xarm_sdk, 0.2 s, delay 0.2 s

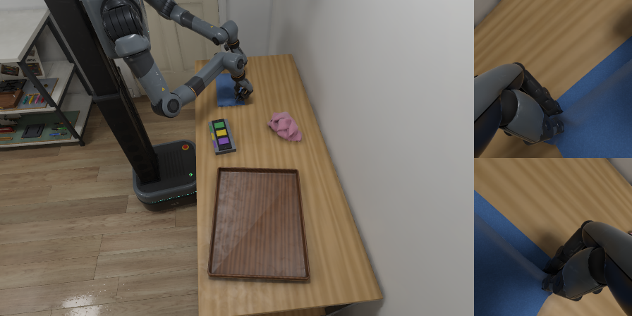R 473 -115 37, -37 5 -93, 93 -2 -37, 0, tips 16 38 124, 24 50 125, 6 50 124, -14 43 56. L 505 84 36, -37 5 -93, -90 25 37, 0, tips 16 -37 124, 24 -51 125, 6 -48 125, -14 -43 56. Base. Camera 209 -1118 953, 14 57 -81, 97 -25 -1
right.set_servo_cartesian([472.6, -115.5, 36.6, -158.2, -2.4, 87.5])
right.set_gripper_position(0)
right.move_thumb(16.5, 37.6, 124.3)
right.move_index(23.8, 50.4, 124.9)
right.move_middle(5.6, 49.7, 124.2)
right.move_ring(-13.5, 42.5, 56.2)
left.set_servo_cartesian([505.5, 84.1, 36.0, 158.5, -2.7, -104.4])
left.set_gripper_position(0)
left.move_thumb(16.2, -36.8, 123.7)
left.move_index(23.8, -50.7, 125.0)
left.move_middle(5.6, -48.2, 125.1)
left.move_ring(-13.5, -42.6, 56.5)
base.move(0.0, 0.0, 0.0)

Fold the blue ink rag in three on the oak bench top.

right.set_servo_cartesian([478.6, -116.9, 35.3, -158.2, -2.3, 87.6])
right.set_gripper_position(2)
right.move_thumb(21.4, 72.2, 107.5)
right.move_index(21.8, 32.1, 116.8)
right.move_middle(5.6, 35.7, 115.5)
right.move_ring(-13.4, 42.6, 56.1)
left.set_servo_cartesian([512.0, 83.4, 35.2, 158.5, -2.6, -104.4])
left.move_thumb(20.8, -68.6, 109.2)
left.move_index(22.8, -32.8, 116.9)
left.move_middle(5.6, -32.7, 115.3)
left.move_ring(-13.4, -42.2, 56.8)
base.move(0.1, 0.0, 0.0)
